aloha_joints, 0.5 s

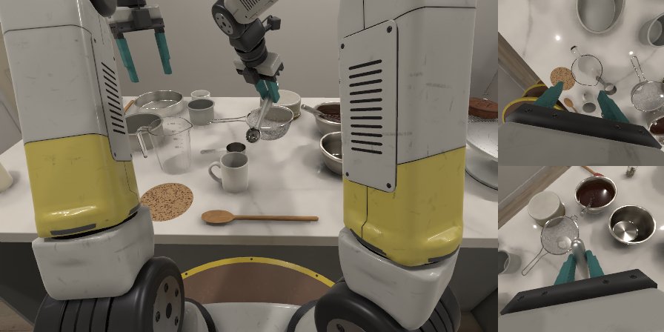R joints -40 21 -17 97 -39 54 78, 646 -48 229, 45 -31 -84, -57 -82 0, 26. L joints 0 26 -12 60 1 98 34, 607 260 303, -10 -10 -99, 71 -71 0, 80. Camera -48 2 506, 80 1 -60, 1 -100 0
[0.000, 0.462, -0.212, 1.055, 0.016, 1.718, 0.598, 0.73, -0.701, 0.364, -0.293, 1.692, -0.673, 0.951, 1.366, 0.24]

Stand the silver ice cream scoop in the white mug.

[0.000, 0.462, -0.212, 1.055, 0.016, 1.717, 0.598, 0.73, -1.003, 0.188, -0.322, 2.088, -1.289, 0.823, 1.838, 0.00]
